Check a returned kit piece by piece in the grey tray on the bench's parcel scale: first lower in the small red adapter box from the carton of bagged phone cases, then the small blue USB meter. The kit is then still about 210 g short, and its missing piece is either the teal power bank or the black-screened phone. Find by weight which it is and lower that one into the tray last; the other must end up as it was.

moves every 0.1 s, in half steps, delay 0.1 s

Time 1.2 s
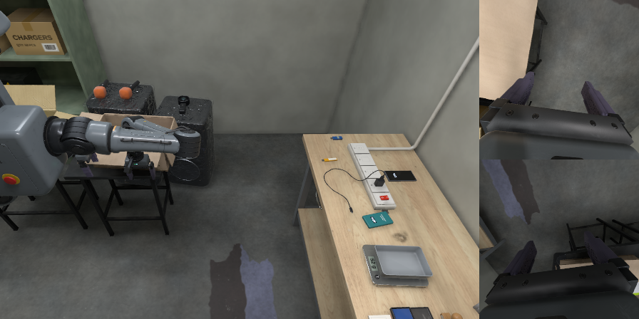C545 R399762478500600500400500495094e463679447 L331772499504600500510499401094e267744438

hold
R498502508498490501500e496498512 L493492512502496499500
R497502521497476499500e496498527 L483480528506492498500
R495502537496462501500e492500539 L473468546509486496500
R493504543494452502500e489498548 L468460557513482494500
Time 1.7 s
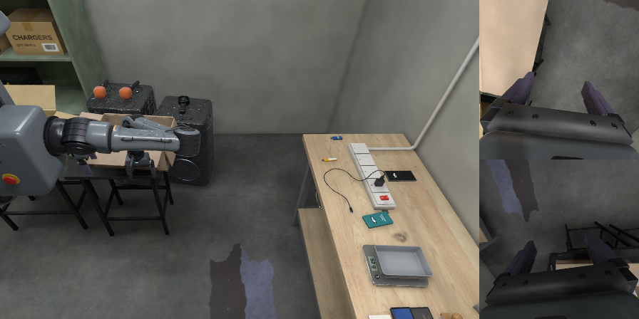C545 R399762481500600499402500482094e463679450 L328769503505600503514502401094e267744439

R493506548494444502497e486498552 L464454565514480493500
R491506556493436504500e481494558 L457446574516478492500
R490508564492430506496e477496563 L451440582515476490500
R490506569492426506500e474500563 L450438588517474489500
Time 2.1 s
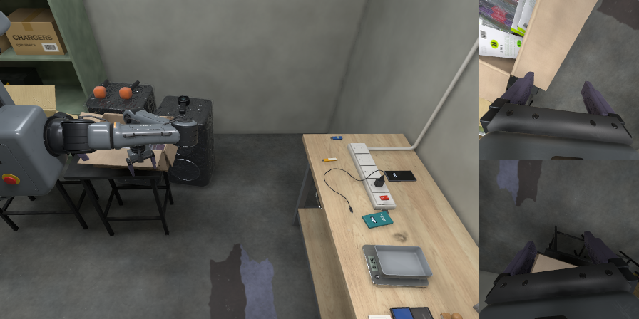C545 R397764492499600493420495441094e459678461 L320758518510598515531512406094e264743445

R491506566493426507500e471492562 L450438588518474488500
R490508564492426510500e470482563 L451436585517474486500
R491508566492426510500e466472565 L451436585516474485500
R491506566493426512500e462464566 L452436587516476485500
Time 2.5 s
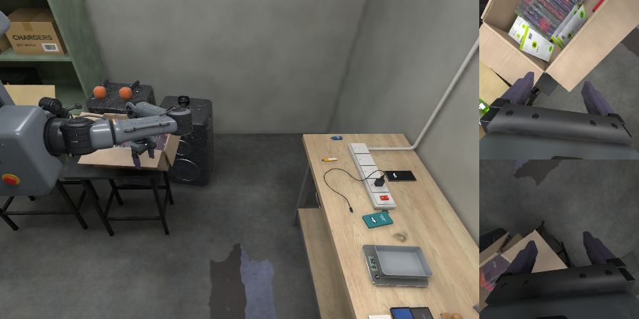C545 R395766507499599486465486407090e453676476 L308744537515594530551519416094e264741453

R491506566493426512497e456454567 L450436588516476485500
R491506566493426514500e450448566 L451438585515476483500
R491506566494428516500e446458564 L449436586515476483500
R492506565492428517500e444476556 L451436585514476481500
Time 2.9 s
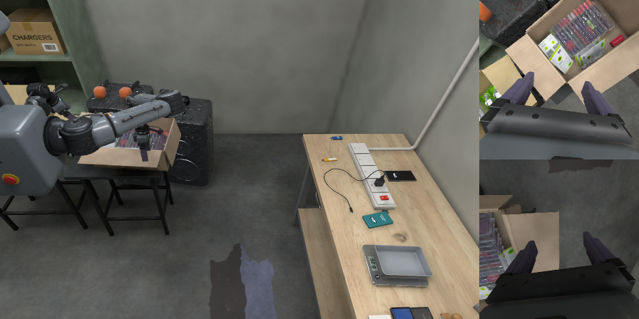C545 R393767521499598479522480404090e443666491 L297730557520588543567520429094e268736462

R492506565492426517495 L451436585516476480500
R491508566493428519500 L451436585516478480500
R490508564494428520500 L449436586515478478500
R490508564493428522500 L449434586515478478500
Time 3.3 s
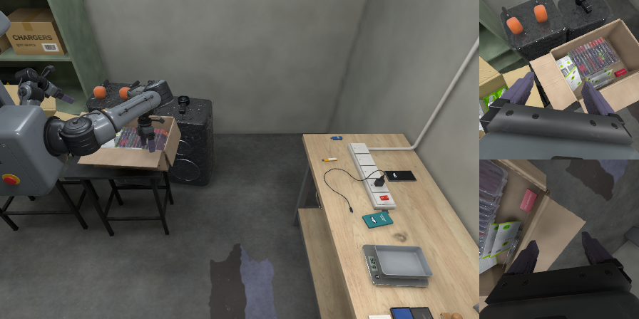C545 R391769536499596472571481432085e430663502 L286715576525579556581515444094e274729474

R490506564493430522500 L451434582515480478500
R489506560493434522500 L454440579513482480500
R494506552494440520497 L460448570511484481500
R495506539497456517500 L469460551507488486500
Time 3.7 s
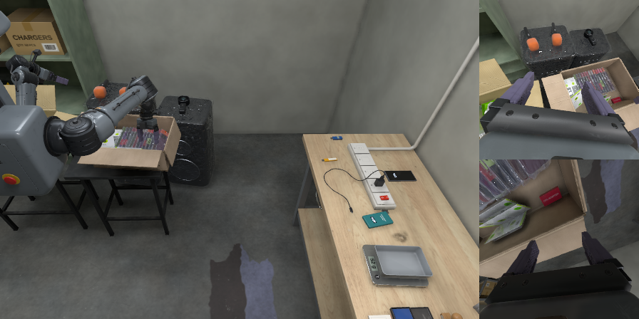C545 R389770550499594466597493478085e411665512 L276702594528568567590505457094e280717486

R498502526499472510500 L480474532505492489500
R499502513501486504500 L491488515
hold
hold
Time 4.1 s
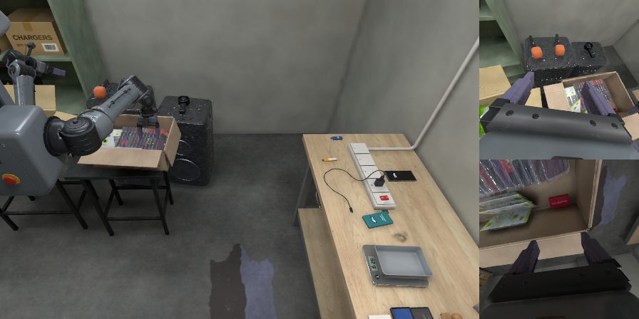C545 R388770555499593464600500497082e400667515 L272697600530564571592500462094e283710491

hold
hold
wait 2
R500508500e496502501 L500508500e501510497
R500520500e496516501 L500520500e501524497
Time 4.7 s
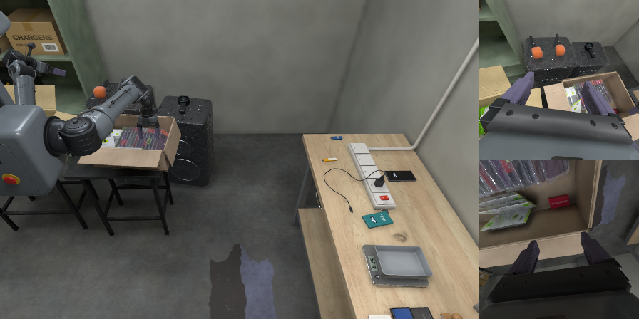C545 R388771555499594465600500496082e400667515 L272697600529564571592500462094e283710491

R499534498e498532501 L499534498e502534499
R502544499e497542499 L499546498e503540498
R502548499e496546501 L502548499e505540497
R500540500e497540499 L502540499e502538499
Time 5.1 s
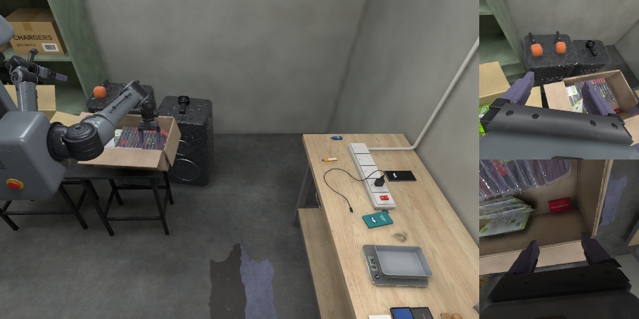C545 R388779554499593464600500496082e399673515 L272705600529564571592500462094e283717490

R500536500500500500500e498536501 L500536500e501536502
R501536502e498536501 L498538501e500538500
R500536500e500536500 L501536502e500538500
R500536500e500536500 L500536500e500536500
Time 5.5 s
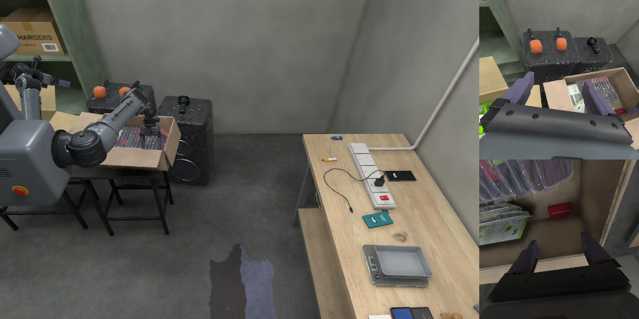C545 R388788554499593464600500496082e399682515 L272714600529564571592500462094e283725490

R500534500e500536500 L500534500e501536502
R500534500e500536500 L500534500e501536502
R500534500e500534500 L500534500e501536502
R500536500e500536500 L500536500e500538500
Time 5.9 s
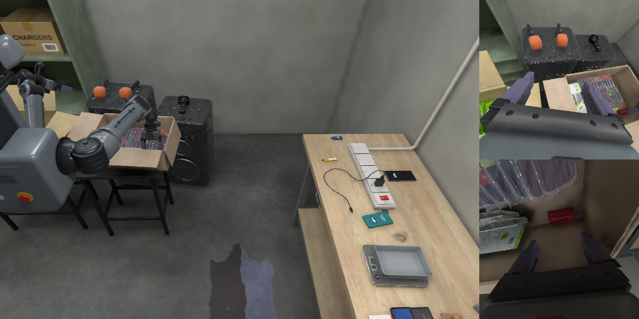C545 R388796554499593464600500496082e399690515 L272722600529564571592500462094e283733490

R500538500e500538500 L500538500e500538500
R500536500e500536500 L500536500e500538500
R500530500e503530501 L500528500e498534504
R500518500e504520499 L500518500e496526505
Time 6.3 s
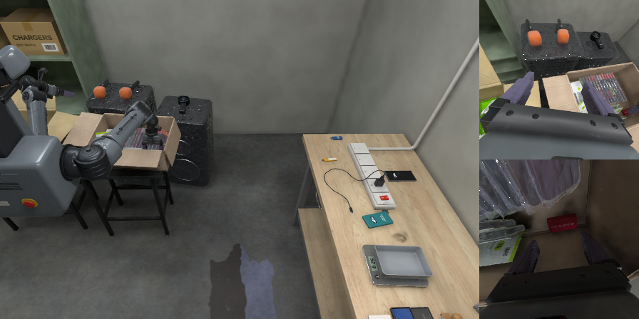C545 R388804554499593464600500496082e399699515 L272730600529564571592500462094e283741490

Le498512504
hold
hold
R500500500
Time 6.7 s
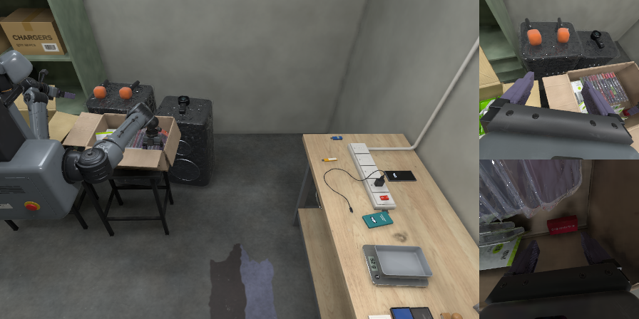C545 R388805554499593464600500496082e400701515 L272731600529564571592500462094e282745491

hold
R502510499
R506530494
R509544489
R509550489
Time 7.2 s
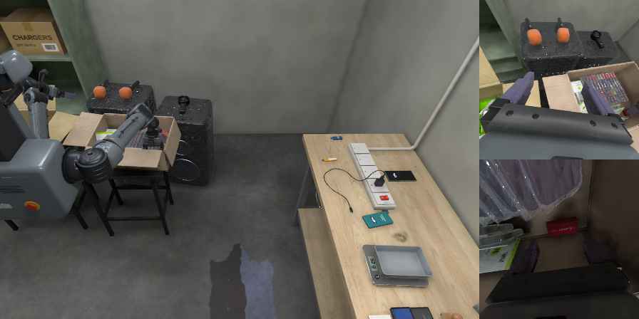C545 R389806554499593464600500496082e400703515 L272731600529564571592500462094e283745491

R506546494
R501538497
R501526497e491530497
hold
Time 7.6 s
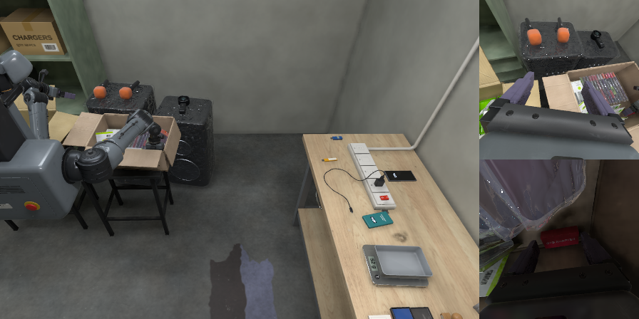C545 R390817552499593464600500496082e398710514 L272731600529564571592500462094e282745491

hold
R501500502
R500500500500500500481
hold
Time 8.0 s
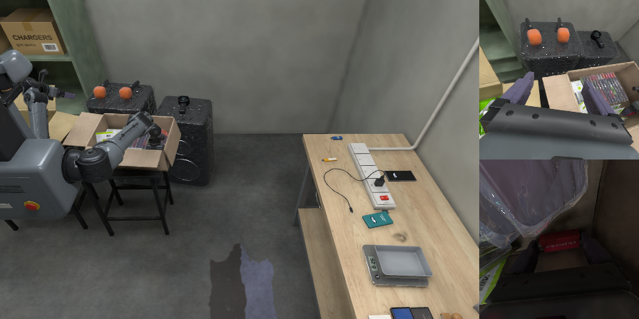C545 R390819552499593464600500496082e397712514 L272731600529564571592500462094e283744491

R500500500
hold
hold
hold
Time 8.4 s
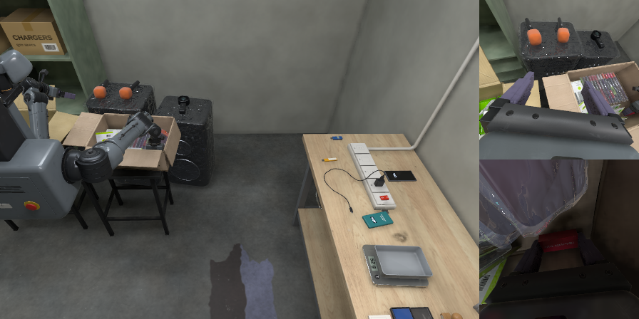C545 R390819552499593464600500496068e397712514 L272731600529564571592500462094e283744491

R500500500500500500494
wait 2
R498476504
R497450509
R499426513
R499412513
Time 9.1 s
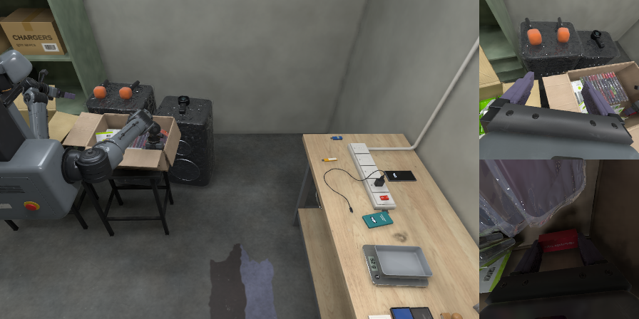C545 R390814553499594465600500496068e399708514 L272731600529564571592500462094e283744491

R497396514
R497386514e508420502
R505382516500500500500e505410497
R519386514503500498500e508410490
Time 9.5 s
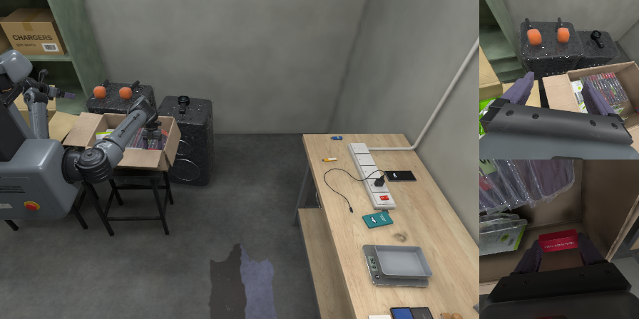C545 R389791556499594465600500496068e403693515 L272731600529564571592500462094e283745491

R556414509513496491500e547420474
R595448502524494486500e587438457
R617470499531492485500e607456441
R623480501532490484500e604472436
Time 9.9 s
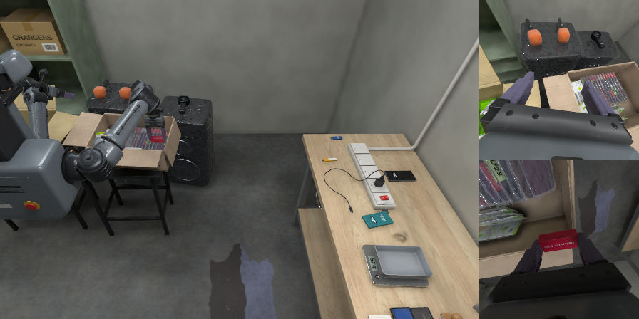C545 R401772558505597475600494498068e414675509 L272731600529564571592500462094e283744491

R623482501531490482500
R623484501533492481500e593496427
R623484498533492481500e592514422
R623482498532492479500e589532417
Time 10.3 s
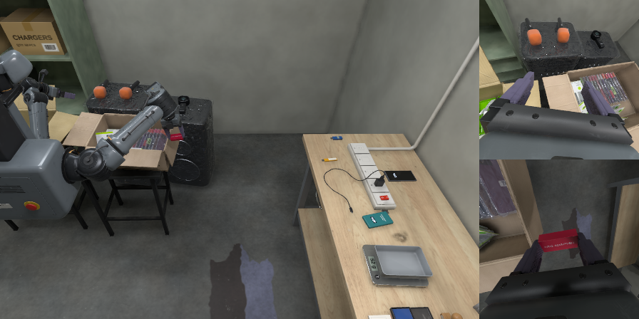C545 R429768559519598500598481503068e436671494 L272731600529564571592500462094e283745491

R623480493530492480500e585546411
R621482487527490482500e576546402
R620482478524490482500e565550399
R616480469519492482500e554552397
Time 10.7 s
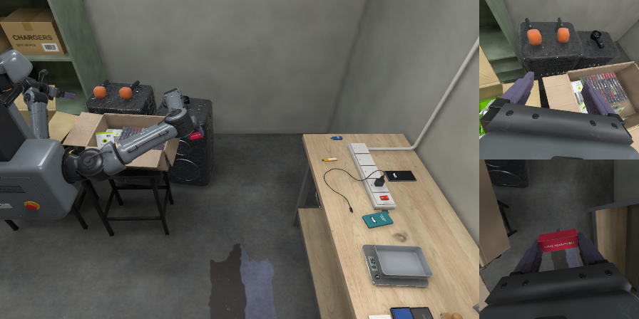C545 R456764557532592524594467503068e454680474 L272731600529564571592500462094e283744491

R613482457514494486500e544554396
R609482447511494488500
R601484436505494489500
R593484427500494493500
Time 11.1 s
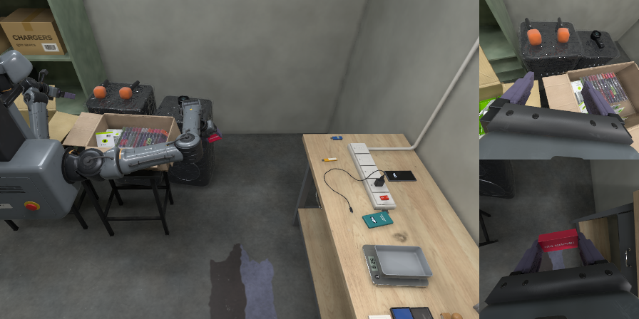C545 R481759548540584536590456504068e464691451 L272731600529564571592500462094e283745491

R586486417495494496500
R579488409492494498500
R570490403486496500500e498536442
R563490396481496503500e497518452
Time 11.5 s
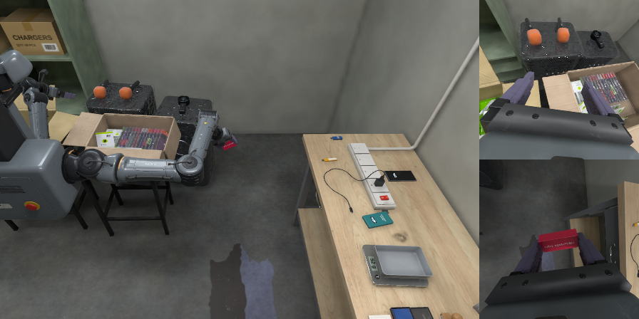C545 R501756530541584536588453510068e466701432 L272731600529564571592500462094e283745491

R555490392477496505500e498492461
R550492388476498507500e499478465
R542494403478498507500e499468469
R534494418480498506500e499456477 Le500502500
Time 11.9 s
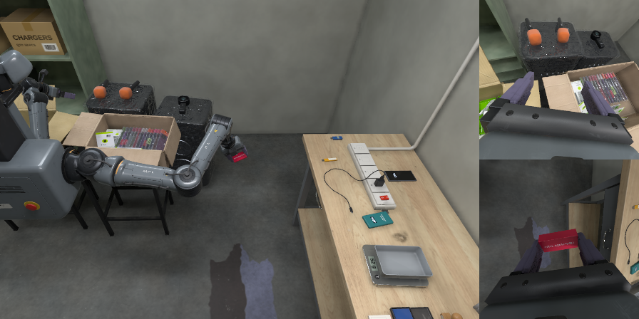C545 R514754506537590523589458519068e466701422 L272731600529564571592500462094e283744491

R530494422482498505500e498450479 Le500502500
R535492412480498506500e495448482
R540492401478498507500e495446484
R544492392477498508500e492442488
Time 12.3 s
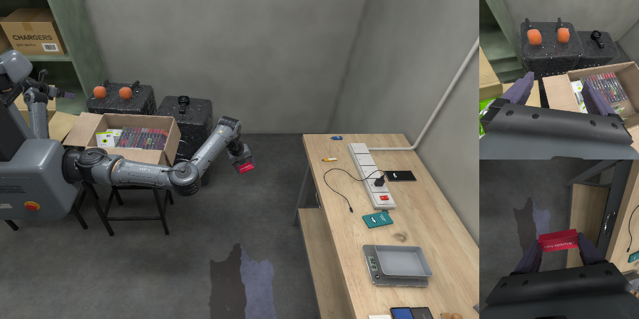C545 R522752487532594510590466527068e465691416 L272731600529564571592500462094e283745491

R545490386475496509500e492436498
R547488385475496509500e491436508
R548490384475496509500e492436524
R548490384475496509500e493444536
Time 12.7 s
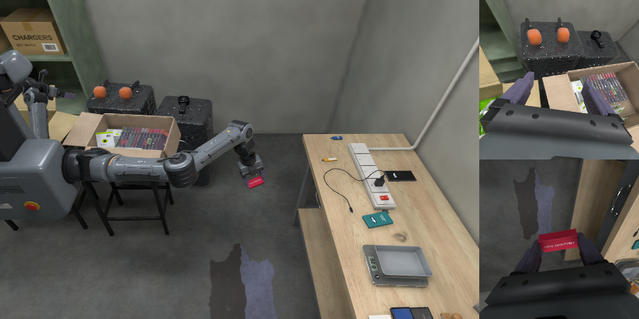C545 R532750462525597494591478534068e463677416 L272731600529564571592500462094e283745491

R547488385475496509500e494456549
R544488389475498509500e496472560
R542488396477498508500e502494561
R533490419483498507500e504506550
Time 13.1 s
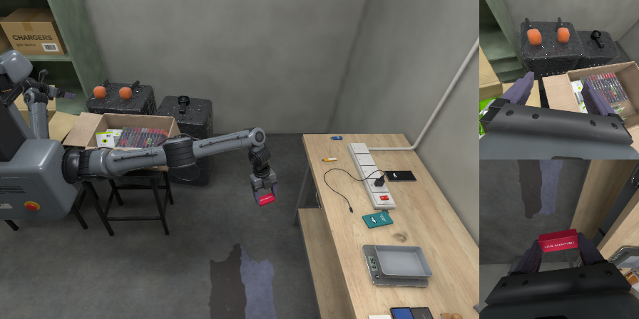C545 R542748437518596477592492539068e462668426 L272731600529564571592500462094e283745491

R523492444488498503500e505510537
R512496471492498503500e502508521
R503500491
hold
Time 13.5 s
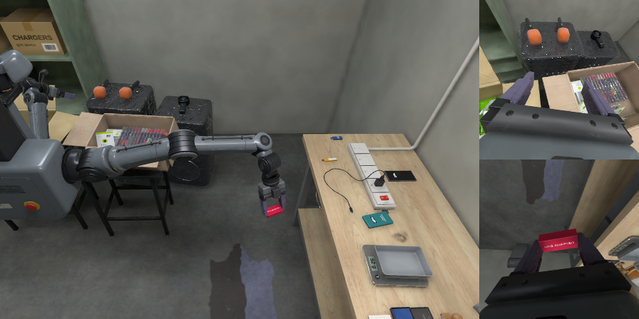C545 R547746424515593468591500541068e463670435 L272731600529564571592500462094e283745491

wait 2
R500500500
B501499500
B503495498
B506490495
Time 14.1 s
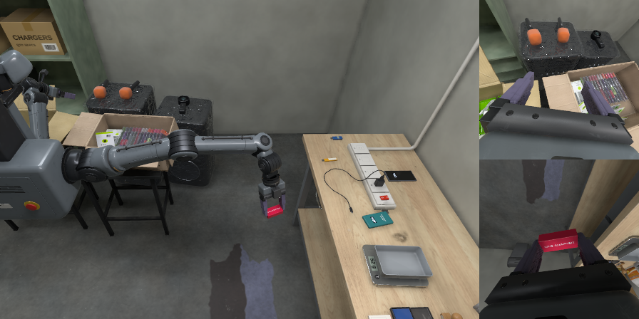C545 R547746424515593467591500541068e463670435 L272731600529564571592500462094e283745491

B510483491
B515477488
B519471486
B521466483
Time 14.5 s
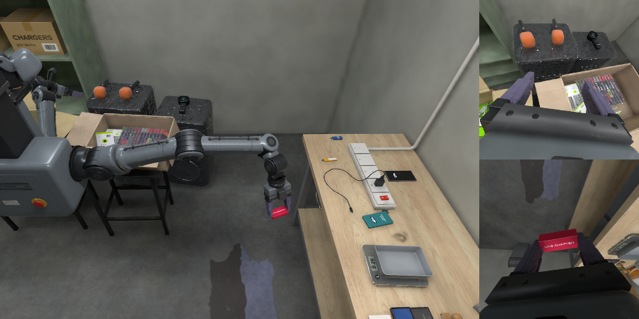C545 R554747422514593467592500539068e470670436 L283731606531564570591500459094e291745497

B524460481
B527456478
B529452476
B531449475
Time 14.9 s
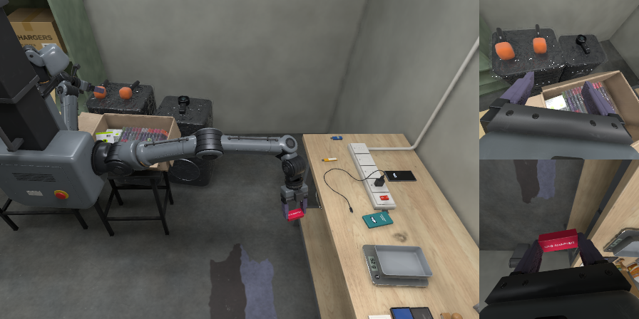C545 R571747420512593466594500534068e488670438 L311731619535564568589500454094e313745509

B533445473
B534443472
B535441471
B536440471
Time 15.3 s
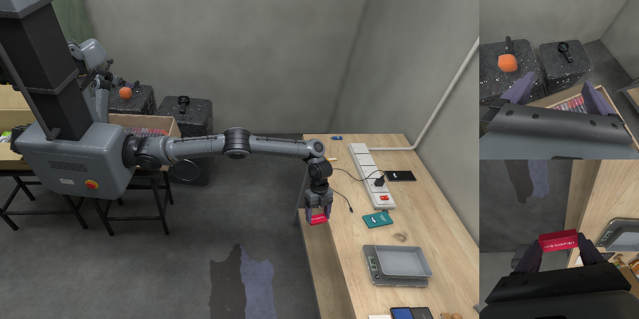C545 R594747415509593465597500526068e512670440 L351731634540564565585500447094e344745525

B537440470
B536441471
B535441471
B535442472
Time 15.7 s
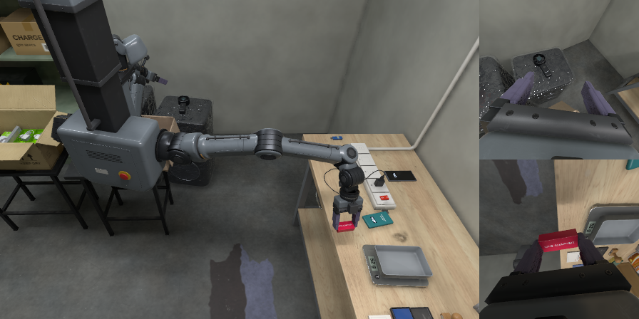C545 R618746407506593465599500517068e539670439 L397731648546564561580500439094e379745539

B534445473
B532448474
B529451476
B527455478
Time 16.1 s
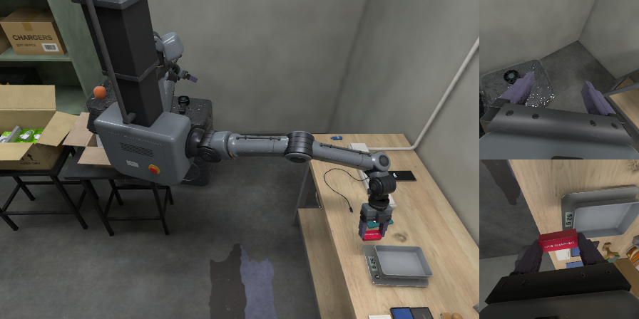C545 R641746397503593465600500508068e565670436 L441731656551564557574500433094e414745550

B525460480
B522465482
B518470485
B515476488
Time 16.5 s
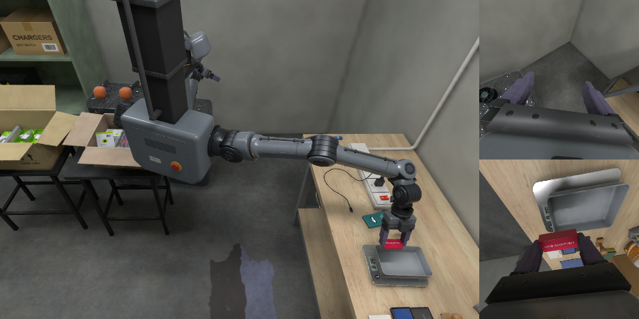C545 R657746389501593464600500502068e583670432 L474731660555564554570500428094e440745555

B511482491
B507489494
hold
hold
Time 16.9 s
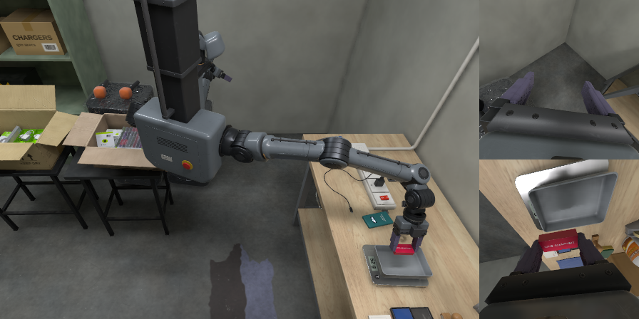C545 R664746384500593464600500499068e592670430 L489731661556564552568500426094e452745557

hold
hold
hold
hold
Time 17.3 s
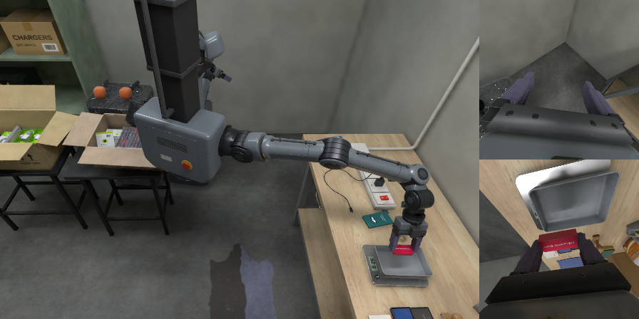C545 R663747384499593464600500499068e591670430 L488731661556564552568500426094e452745557

hold
R500504500
R505520504
R507540507e506512506
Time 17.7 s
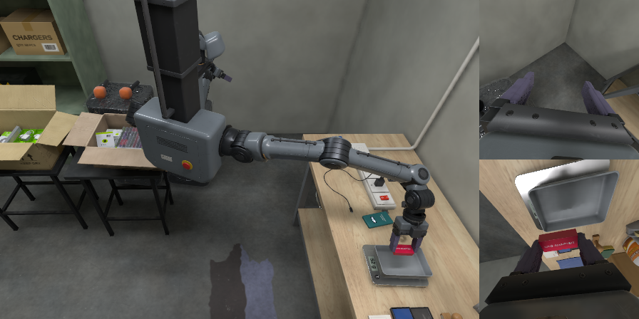C545 R663747384499593464600500499068e592670430 L488731661556564552568500426094e452745557

R507562510e507516507
R508574509e507522507
R506576506e511532505
R504566502
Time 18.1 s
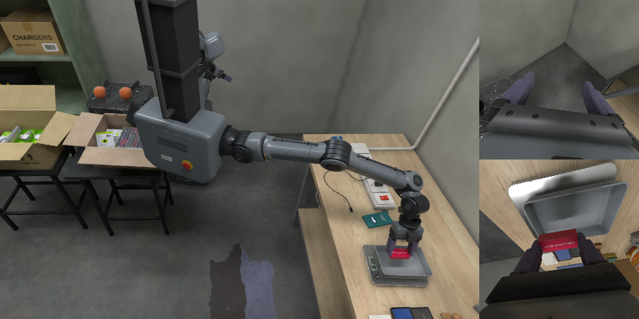C545 R665760386499593464600501499068e594675432 L488731661556564552568500426094e452745557

R503556501
R502546499
R500536500
R500524500499500498514
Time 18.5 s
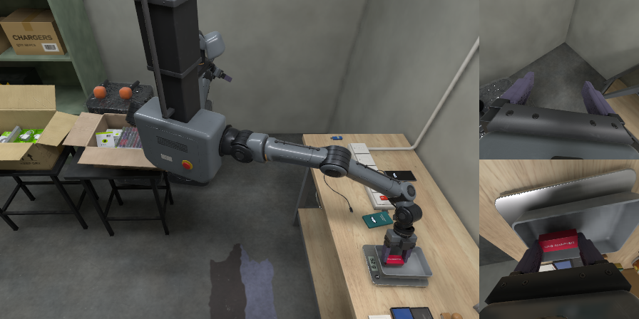C545 R665772386499593464600500499068e595682432 L488731661556564552568500426094e452744557

R500512500500500500507
hold
hold
hold
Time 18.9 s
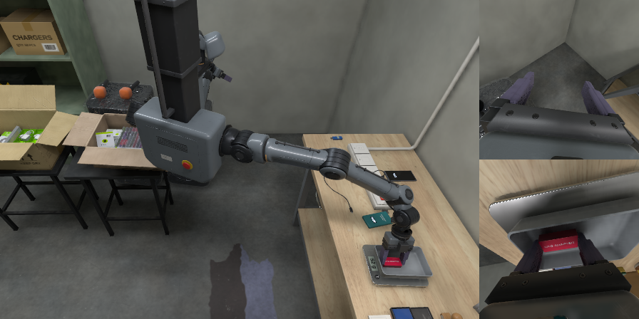C545 R665776386499593464600500499068e596685432 L488731661556564552568500426094e452744557

R500500500
hold
hold
R500478500
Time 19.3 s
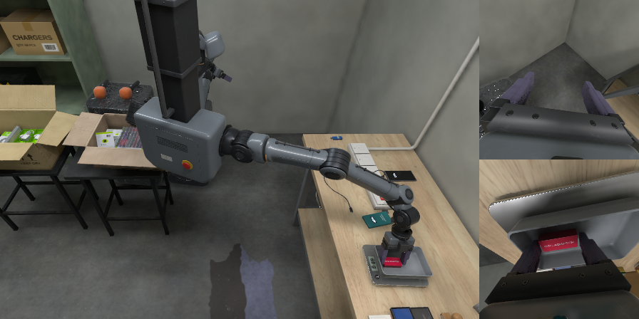C545 R665776386499593464600500499075e596685432 L488731661556564552568500426094e452744557

R501454502
R500434507501502497500
R494432520504504492496
R486446552512514482500
